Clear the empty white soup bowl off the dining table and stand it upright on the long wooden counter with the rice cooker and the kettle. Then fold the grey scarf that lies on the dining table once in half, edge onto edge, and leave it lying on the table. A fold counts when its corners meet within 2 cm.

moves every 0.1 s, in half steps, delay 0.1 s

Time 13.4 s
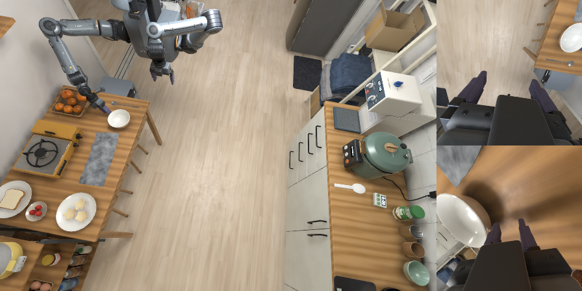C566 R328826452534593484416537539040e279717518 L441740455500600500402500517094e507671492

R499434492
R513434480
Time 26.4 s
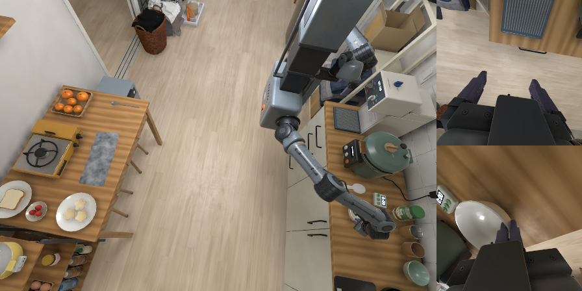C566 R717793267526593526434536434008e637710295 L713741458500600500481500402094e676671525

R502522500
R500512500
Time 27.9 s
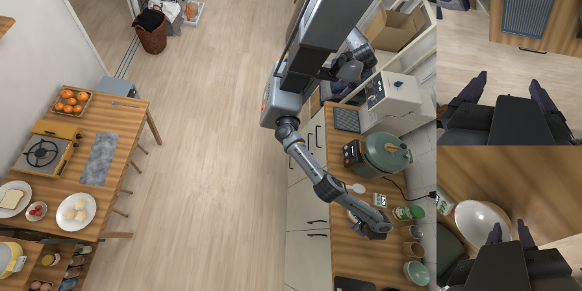C566 R717794267526593526434537434036e637711295 L713740458500600500481500402094e676671525

R483434481496486501500
R488450488492476501500
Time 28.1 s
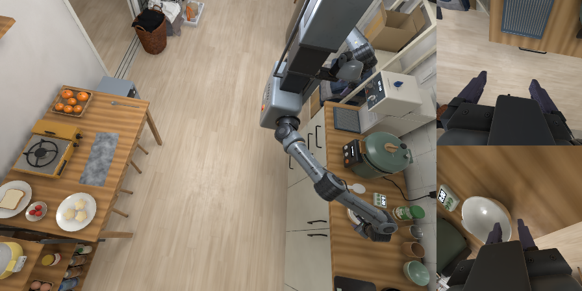C566 R715786264526593526436537433036e636707296 L713741458500600500481500402094e676671525

R491464493492468501500
R493468493492466501500
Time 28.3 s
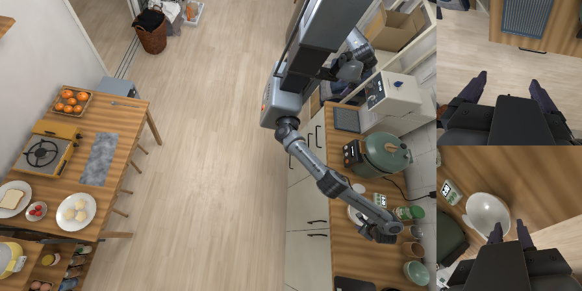C566 R713780263523594525442534426025e638703298 L713741458500600500481500402094e676671525

R493468493492466501500
R493468495492468501500
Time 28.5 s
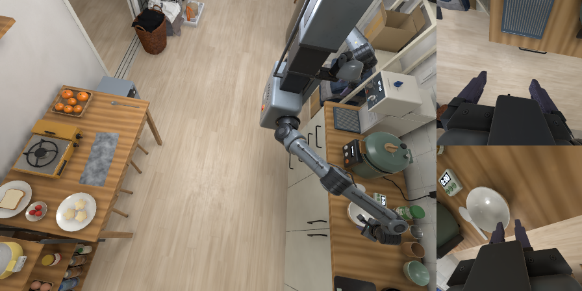C566 R712777262520595525452532418025e641700301 L713741458500600500481500402094e676671525

R493470495490468500500
R493472493490470500500
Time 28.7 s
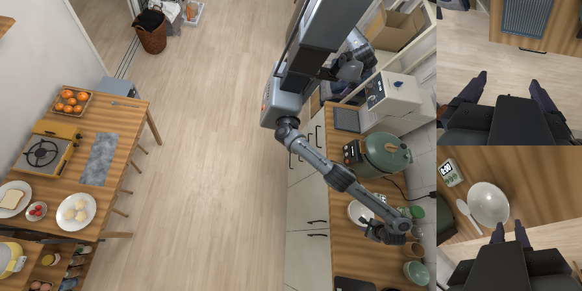C566 R711773261517595525463529412025e643698304 L713741458500600500481500402094e676671525

R495476493494476501500
R497482495496482499500
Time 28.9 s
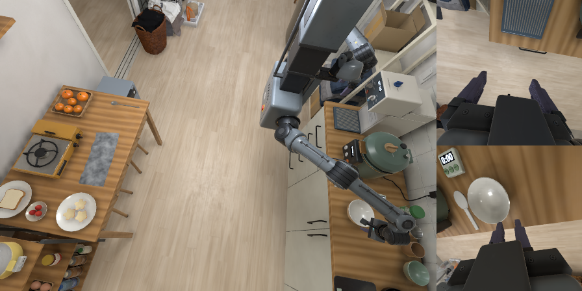C566 R711770261514596522474525407025e645695306 L713741458500600500481500402094e676671525

R498492498498490500500
R498498500
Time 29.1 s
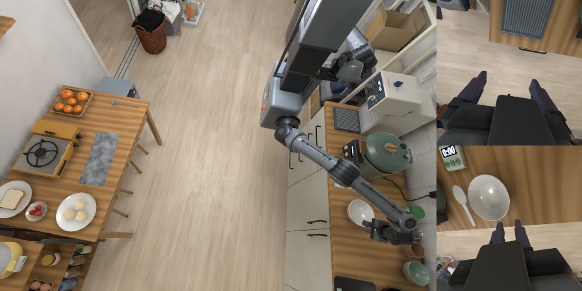C566 R710768260512597522481524405025e646694307 L713740458500600500481500402094e676671525

hold
hold
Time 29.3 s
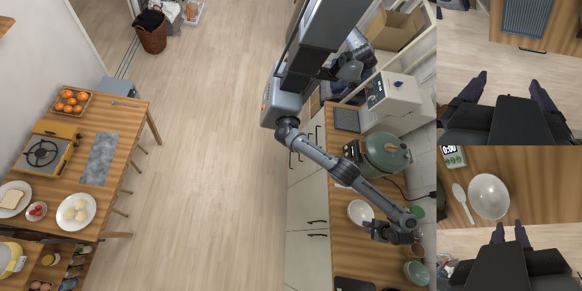C566 R710767260512597522482524404025e647694308 L713741458500600500481500402094e676671525

hold
B496498496
B490496489
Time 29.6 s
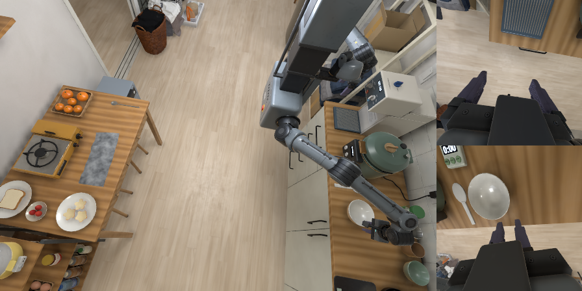C566 R710767260512597522482524405025e647694308 L713741458500600500481500402094e676671525

B482493482
B475490475
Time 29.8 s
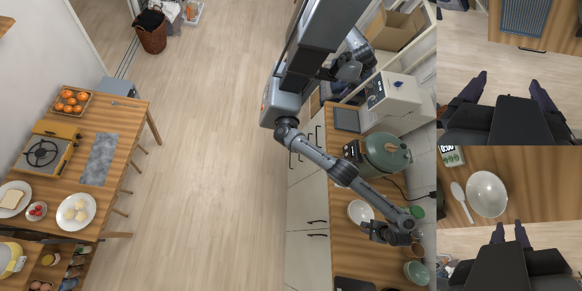C566 R706767258512597522481524405025e643694307 L711740456500600500480500402094e675671524

B468490468
B461494461
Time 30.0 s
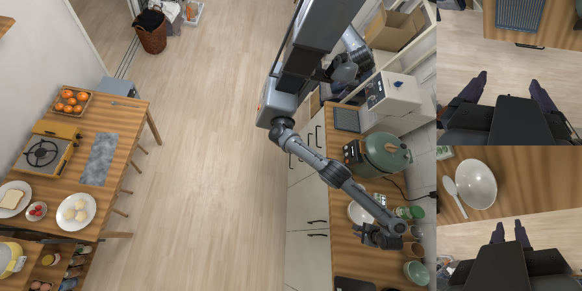C566 R694767254513597521477524406025e632694305 L706740451500600500476500403094e673671520

B455496456
B450494451
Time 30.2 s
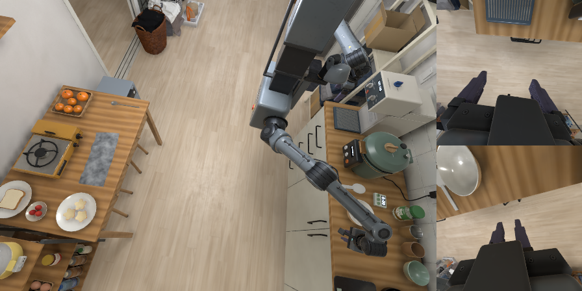C566 R674767249514597520472524407025e616694304 L699740445500600500470500404094e670671516

B445491446
B440488442
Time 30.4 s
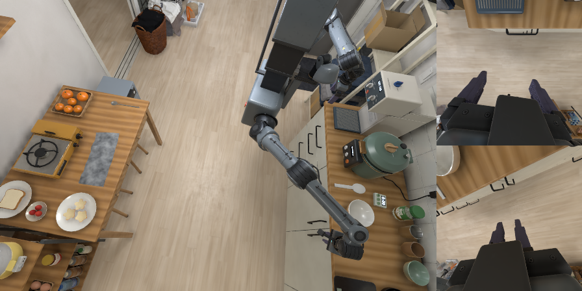C566 R649767246516597519465524410025e595694305 L688740440500600500463500407094e665671513

B437485439
B436481437
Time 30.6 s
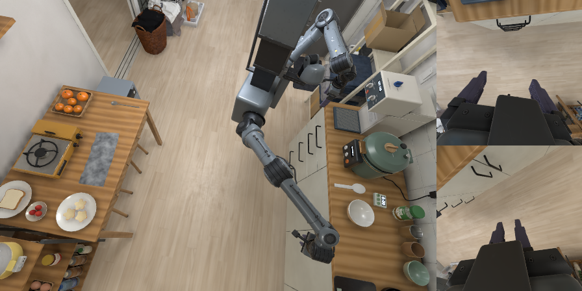C566 R618767244518597518457524413025e570694307 L675740433500600500455500411094e658671508

B436478435
B435476434
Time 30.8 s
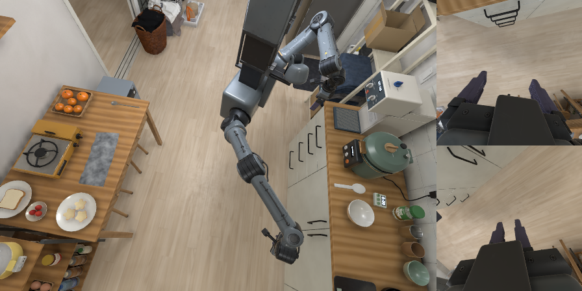C566 R585767243519597516448524418025e543694310 L659740426500600500447500416094e650671502

B435476434
B436477436
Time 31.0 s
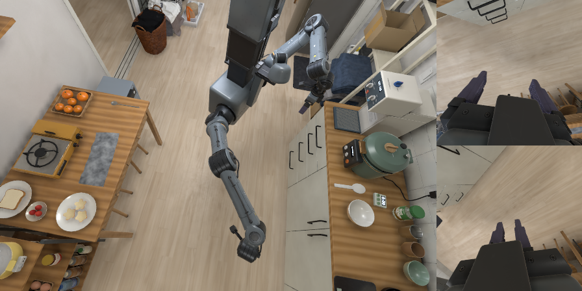C566 R549767244521597514440524424025e514694316 L642740419500600500438500422094e641671495

B438478438
B440479440
